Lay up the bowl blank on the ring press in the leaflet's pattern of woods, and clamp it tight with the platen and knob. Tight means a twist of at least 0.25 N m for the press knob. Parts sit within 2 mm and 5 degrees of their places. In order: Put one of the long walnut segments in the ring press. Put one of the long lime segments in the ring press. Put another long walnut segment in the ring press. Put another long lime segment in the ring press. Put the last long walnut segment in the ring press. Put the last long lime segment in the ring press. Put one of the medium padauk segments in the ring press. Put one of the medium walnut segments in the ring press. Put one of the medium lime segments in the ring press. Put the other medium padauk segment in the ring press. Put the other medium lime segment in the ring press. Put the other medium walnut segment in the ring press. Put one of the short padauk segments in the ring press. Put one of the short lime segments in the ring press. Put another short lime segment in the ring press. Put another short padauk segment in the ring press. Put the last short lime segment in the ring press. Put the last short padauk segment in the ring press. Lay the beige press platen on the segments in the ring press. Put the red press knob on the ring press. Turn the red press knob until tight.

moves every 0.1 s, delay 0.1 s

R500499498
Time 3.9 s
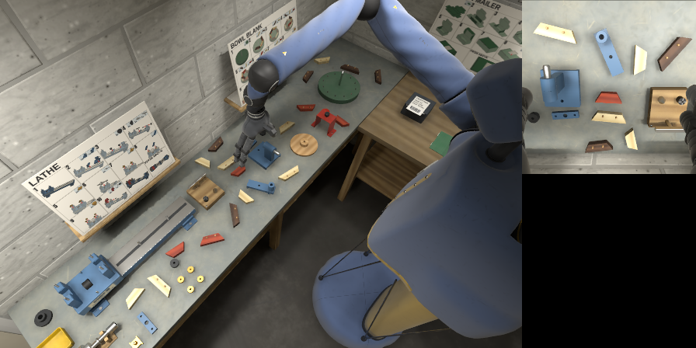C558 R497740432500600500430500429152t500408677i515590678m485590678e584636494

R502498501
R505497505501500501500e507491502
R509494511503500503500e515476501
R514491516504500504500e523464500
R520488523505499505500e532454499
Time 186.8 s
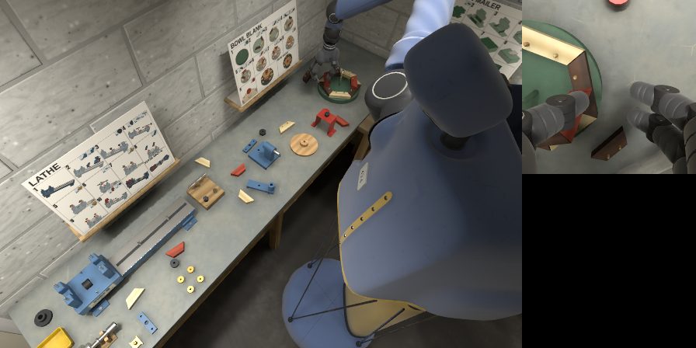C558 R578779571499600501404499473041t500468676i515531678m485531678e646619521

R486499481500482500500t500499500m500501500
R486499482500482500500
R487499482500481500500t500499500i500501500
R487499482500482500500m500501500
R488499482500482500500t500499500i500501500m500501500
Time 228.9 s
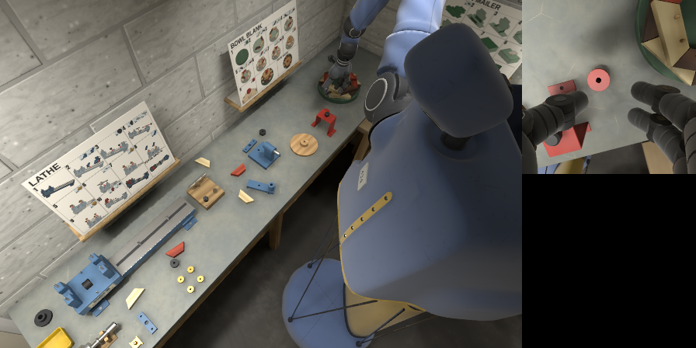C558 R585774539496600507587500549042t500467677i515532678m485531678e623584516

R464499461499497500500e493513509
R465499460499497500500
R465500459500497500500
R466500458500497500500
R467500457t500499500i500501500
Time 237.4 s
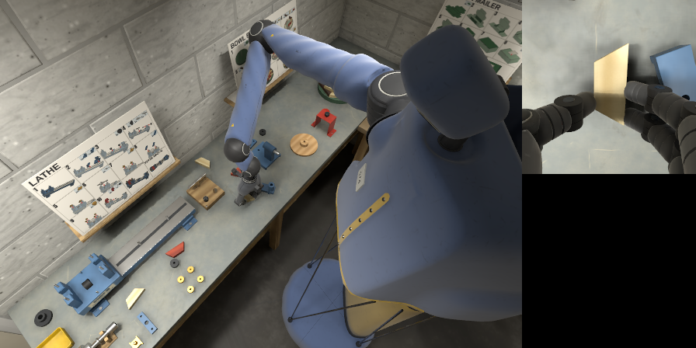C558 R487803412493600505566501575025t500476675i515524677m485525677e506676506

R505469506500501500500e511481511
R512467515500503500500
R519466524500504499500
R524469531500505499500
R527475535500506499500
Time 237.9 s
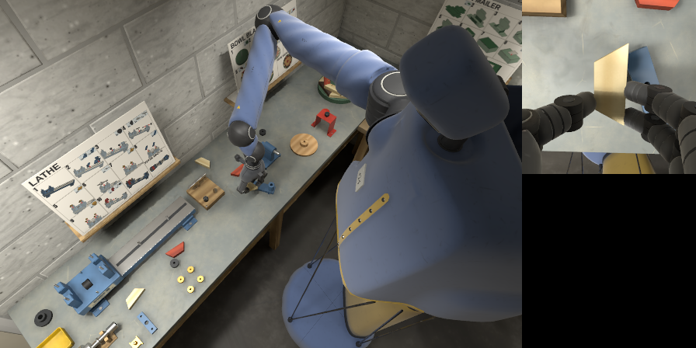C558 R492786419494600505569501573025t500476675i515524677m485525677e514665514

R529479538500508499500
R529482539500509499500e567484529
R529486540501509499500e569485526
R529487541501509499500
R530490541500509499500
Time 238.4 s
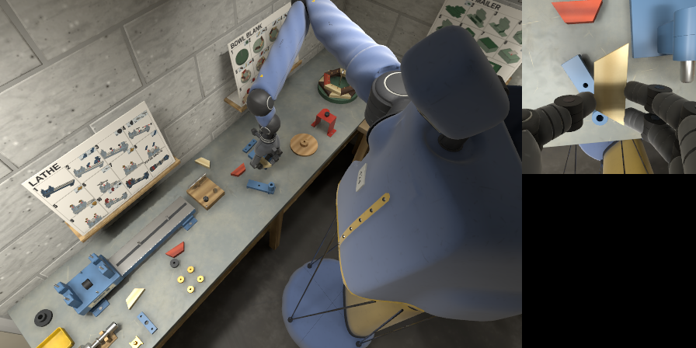C558 R508775443495600505580500560025t500476675i515524677m485525677e556655532

R531493541500509499500
R532495541500510499500
R532498540501510499500
R532499540501510500500
R532499541500510500500e581496492
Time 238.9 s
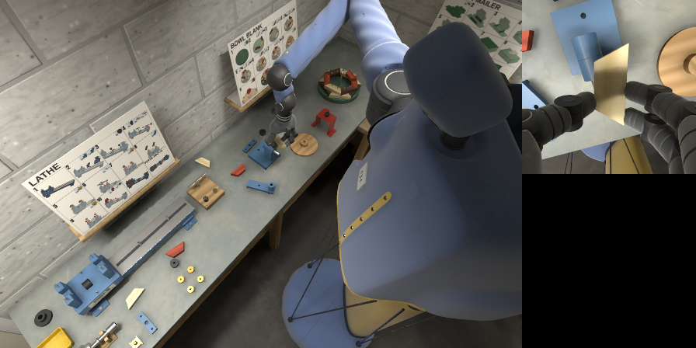C558 R525773466498600506589499545025t500476675i515524677m485525677e598652536

R533499541500510500500
R534498540501511500500e575496485
R533497539501511500500e567495482
R534499540501511499500e564496480
R535499540501511499500
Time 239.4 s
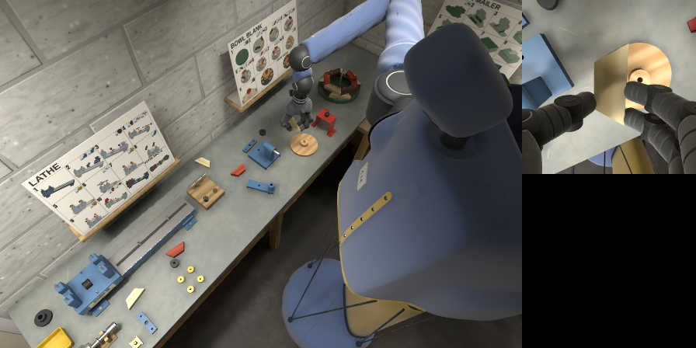C558 R541773487499600506596499528025t500476675i515524677m485525677e630650530

R534499538501511500500t500526489m500478492
R536499539501511500500e552497476
R535498538501511500500e546498476
R534498539501511500500e540498477
R534498538501511500500e533495480
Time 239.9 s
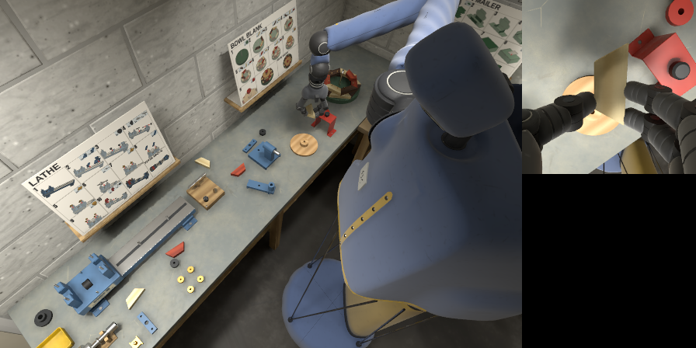C558 R563773512501600506600499505025t500476676i515524677m485525677e663647515

R534500538501512499500e528497481
R534500538501513500500e525498482
R535501537501513500500e523500483
R536501536501513500500e519499485
R535504536501513499500e515501488
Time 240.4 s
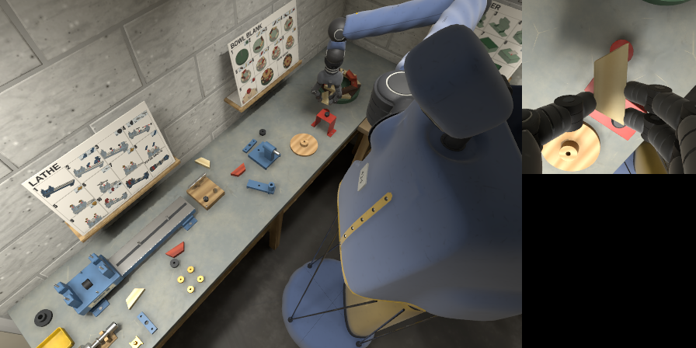C558 R582773533503600506598498482025t500476675i515524677m485525677e678645505

R534504537502514500500e513503489
R534503537502514500500e510503491
R534504537501514499500e508503494
R534503538501514499500e504504496
R533501538502513500500e502503498
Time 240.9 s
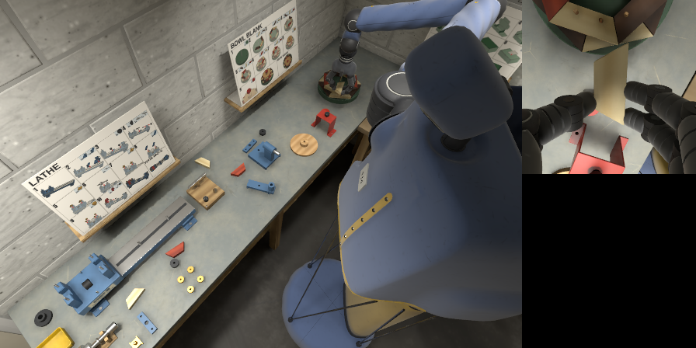C558 R602776554504600506590498456025t500476675i515524677m485525677e684646499

R532501536502512499500e502505499
R530499534502511499500e498503502
R523503527502509499500e496505505
R515506521501507500500
R506511512501504500500
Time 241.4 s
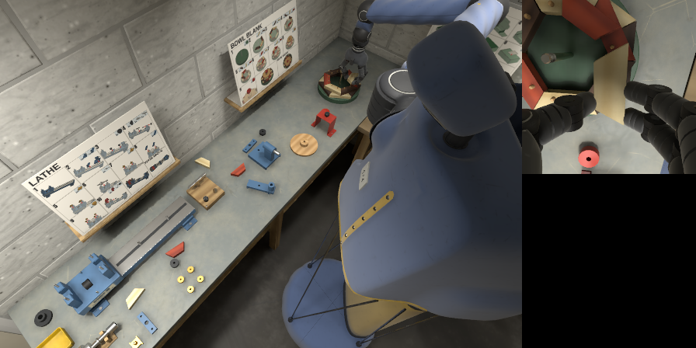C558 R618778572506600506579499439025t500476675i515524677m485525677e684648499

R500516504
R497514500
R498510499e493511506
R499505499
R499501498
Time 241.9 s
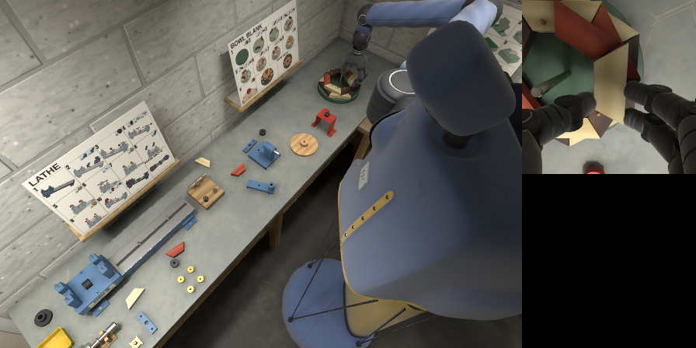C558 R618786575506600506578499437025t500476675i515524677m485525677e683651500

hold
hold
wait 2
R498498499
R497498500
R497498500
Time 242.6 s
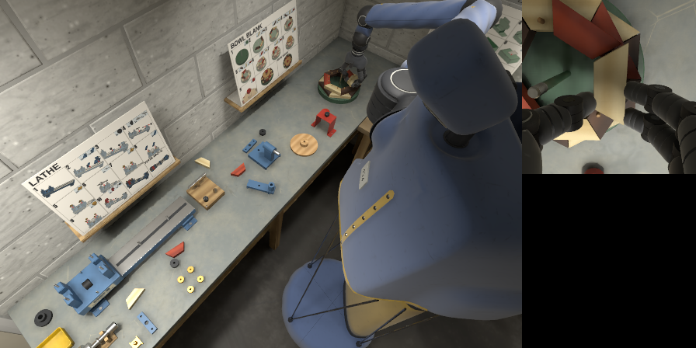C558 R618786575506600507578500437025t500476675i515524677m485525677e682651500

hold
hold
hold
R499500498
R500502498501499500500
R500504499
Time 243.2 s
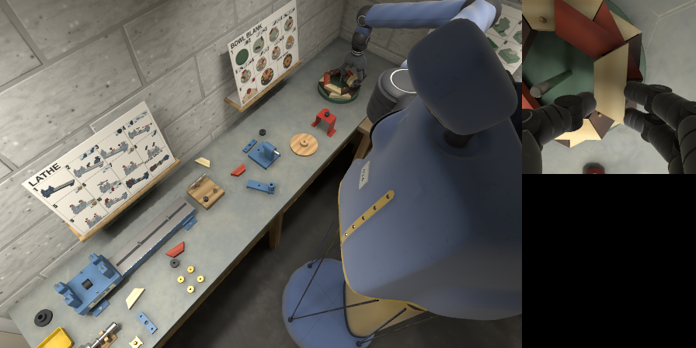C558 R618786575506600507578500438025t500476675i515524677m485525677e682651500

R499504499
R498504500
R499504500t500525490
R499503499
R499502499
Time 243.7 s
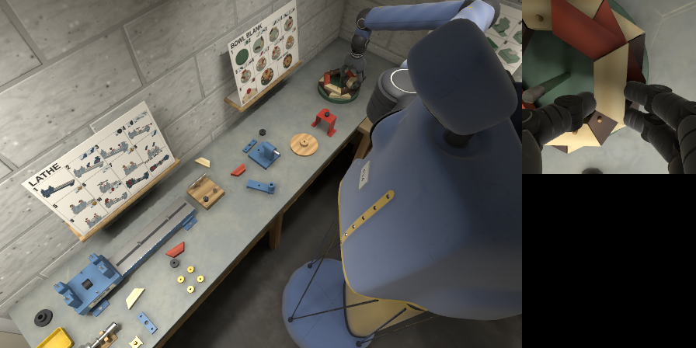C558 R618789575506600507578500438025t500476676i515523677m485524677e682652501

R499502499
R499502499
R499502499
R498503499
R498503499
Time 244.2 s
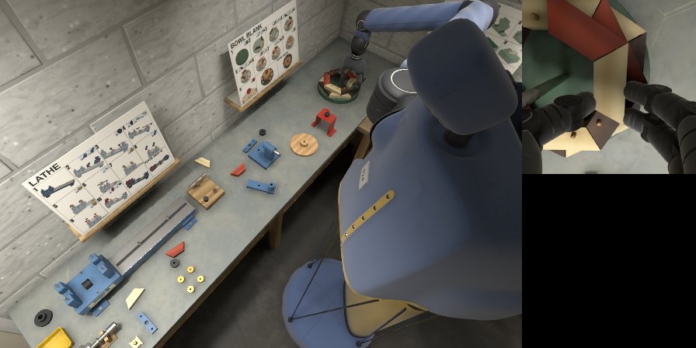C558 R618791575506600507578500438025t500476676i515523677m485524677e681653502

R498502499t500524490i500480492m500480493e496508503
hold
hold
Rt500526489i500479492m500479493
hold
hold
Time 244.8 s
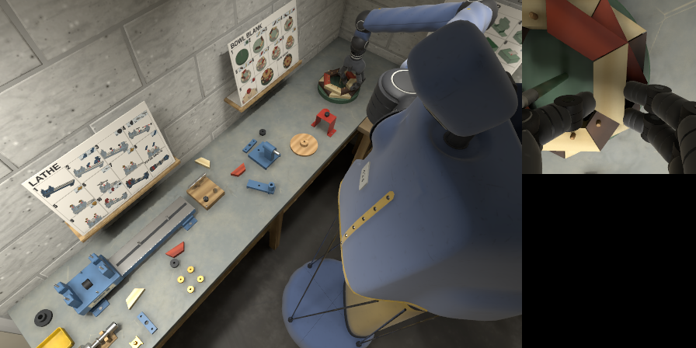C558 R618792575506600507578499438025t500476676i515523677m485524677e681654502

R499501499
R499500499t500520492i500484494m500484495
Rt500507498i500494499m500494499
Rt500499500i500501500m500501500
Rt500498500i500502500m500502500
Rt500497500i500503500m500503500
Rt500497500i500504500m500504501
Rt500495500i500505500m500507501
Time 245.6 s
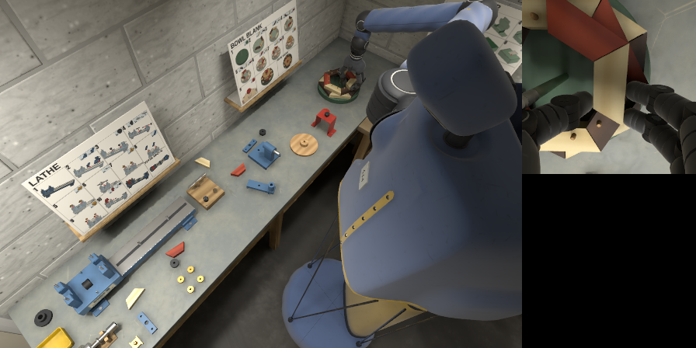C558 R618792575506600507578500438032t500471676i515527678m485526676e681654501

Rm500508502
Rm500509502
Rm500508502
Ri500501500
Rm500498500
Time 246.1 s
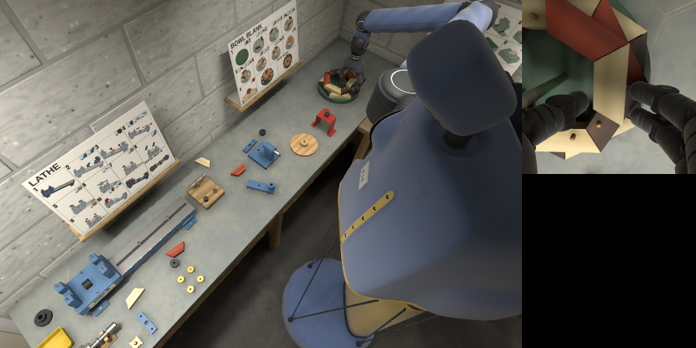C558 R618792575506600507578500438043t500467676i515530678m485536679e681654501

Rm500496500
Ri500501501
hold
R499498499
R499493499
R499488498i500501500
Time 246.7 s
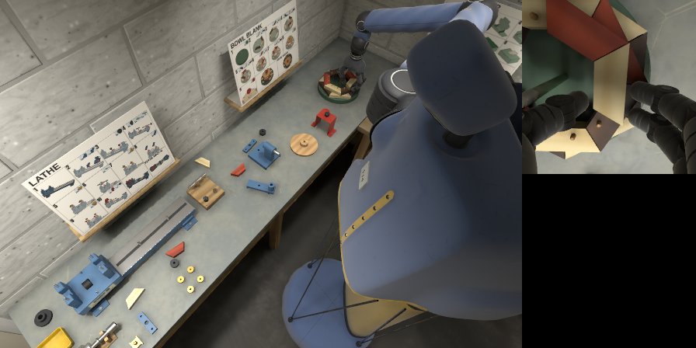C558 R618792575506600508578500438041t500467676i515531678m485532679e681654501

R499480498
R499474498e501494499
R496473495500501500500
R490476491
R480481483500503500500
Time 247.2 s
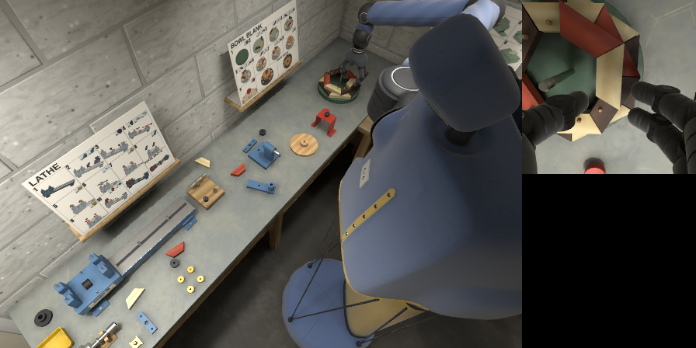C558 R617781574506600508578500437042t500467676i515532678m485532679e684649499

R470485475499505501500i500499500
R462489470500506502500
R460493467500507501500
R457495466499507501500
R456496467499508502500i500501500e479496518
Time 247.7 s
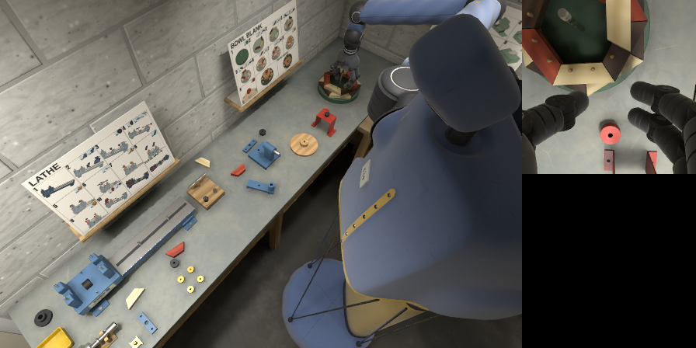C558 R601774561505600508572502430041t500467676i515531678m485532679e682647501

R456497467499508502500e479499518
R455497466499509502500e478506518
R454497466500509502500e476510518
R455498466500509501500t500499501e473509520
R457498467499509502500e471508520
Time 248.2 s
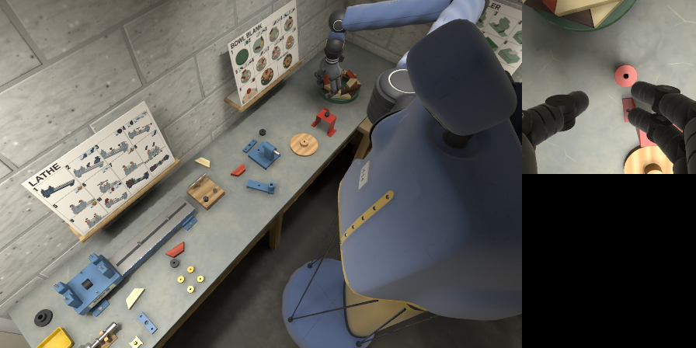C558 R575773541502600508558505419042t500467676i515532678m485532679e669649511

R457499467499509502500t500499500e469506520
R458499465499509501500e467508521
R458496465499509502500e464505519
R458498463499509502500e462506519
R458497463499510502500i500501500m500501500e457501520
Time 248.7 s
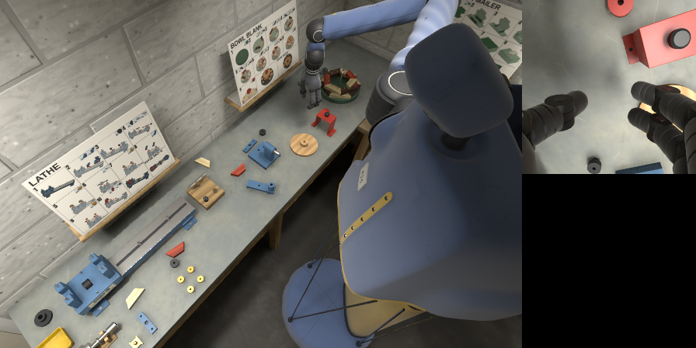C558 R552772523500600507543506410043t500466677i515532678m485532679e650651522

R459499463499510501500e455504520
R459498464499510502500e454504517
R458497463500510502500e451501517
R460498463499510502500e448498515
R459498463499510502500e446498513
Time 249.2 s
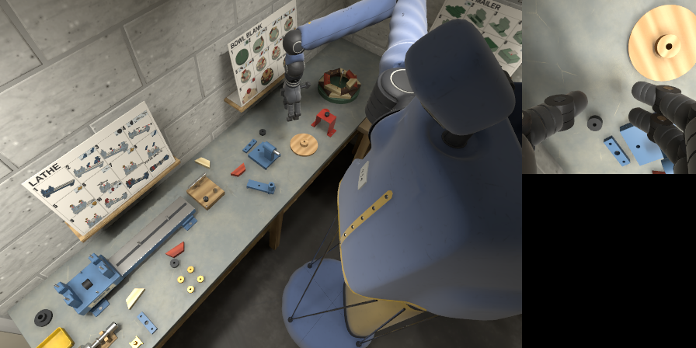C558 R529772503499600506524506403044t500466676i515533678m485533679e622651532

R461499466499511501500t500499500e446500511
R459497466499511502500e444498508
R460498466499511502500
R459498467499511502500
R457499468499511502500
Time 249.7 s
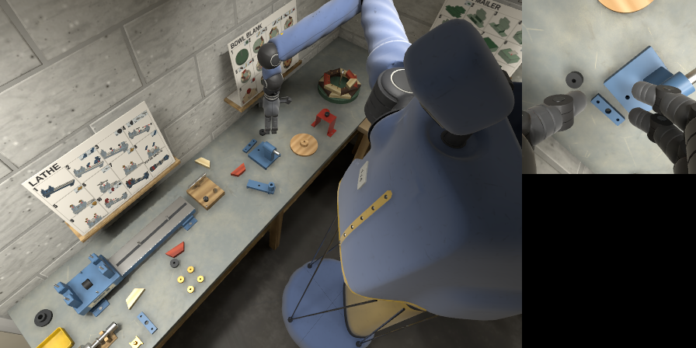C558 R506772485497600506503506400045t500465677i515533678m485533679e588650536

R454501471499511502500
R452504475499512502500t500499500i500501500m500501500
R451506478499512502500
R451506481499511502500e448498490
R451507483499511502500
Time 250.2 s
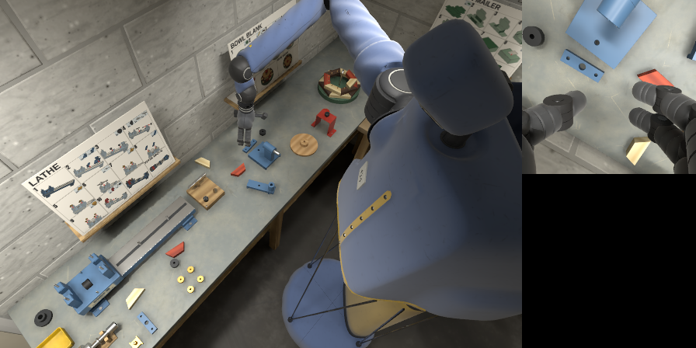C558 R482774472496600505483504402046t500465677i515533678m485533679e561650533

R452509484499511502500
R453513484499510502500
R453514485500509503500
R456517488500508503500e462507484
R461520490499507503500
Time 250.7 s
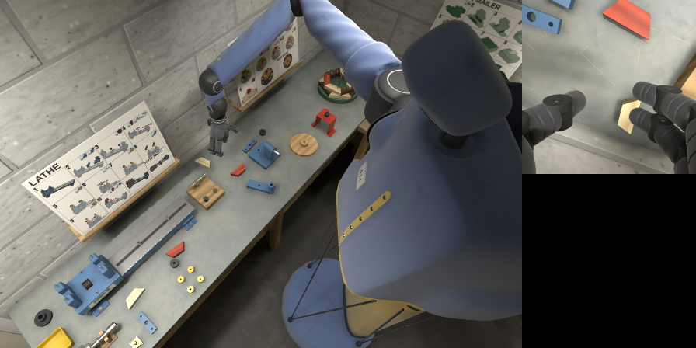C558 R455781464495600505464502407046t500464677i515534678m485533679e534652525

R469519493499505502500
R477515495500504502500
R485510497
R491505498500501501500
R497502498
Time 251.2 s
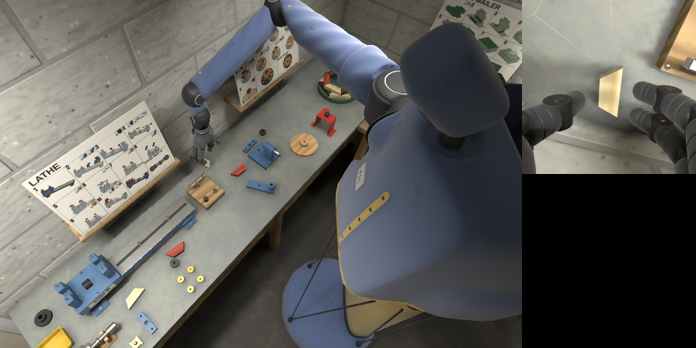C558 R438791460493600504455501411047t500464677i515534678m485534679e519657517

hold
R501498499
hold
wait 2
R502499499
R504498499
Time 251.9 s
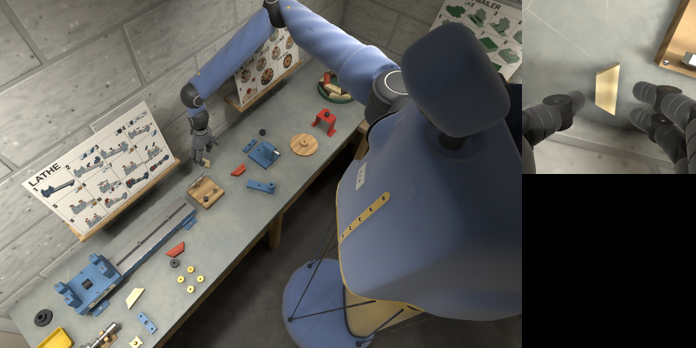C558 R437792460492600504455500411047t500464677i515534678m485534679e519657517

hold
hold
hold
R501503498
R501508499
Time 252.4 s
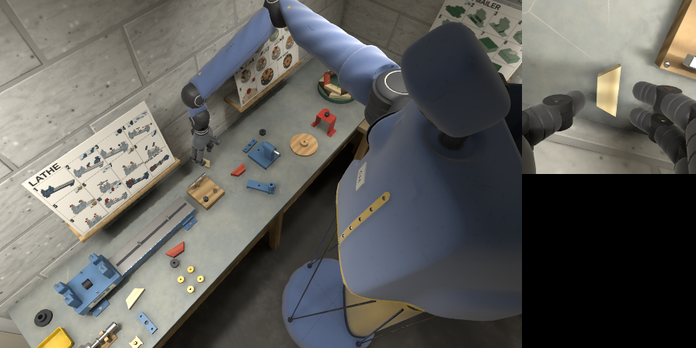C558 R438792460492600504455500411047t500464677i515534678m485534679e519657517

R501514499
R501518499t500501500e496508497
R501518499e495508496
R501516499e497508497
R501515499
